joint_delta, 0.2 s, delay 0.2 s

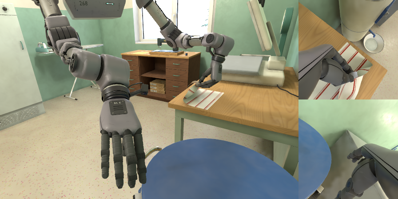R joints 41 -7 46 153 40 -159, 732 -115 873, 22 -13 -97, 97 -11 23, 96, tips 15 -12 123, 26 105 124, 5 106 125, -16 106 122, -40 102 103. L joints 3 38 92 57 -97 16, 353 417 855, -63 -37 -68, -74 3 67, 0, tips 13 -40 125, 21 -51 126, 5 -50 127, -11 -47 122, -28 -48 109. Torso joints 521. Base. Camera 1012 -196 1136, -83 40 -38, 44 90 -4

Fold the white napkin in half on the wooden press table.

R500500501502501499500 L684370261311389363500t503484495i499509497m500506496r500500500l500499500 B500500500
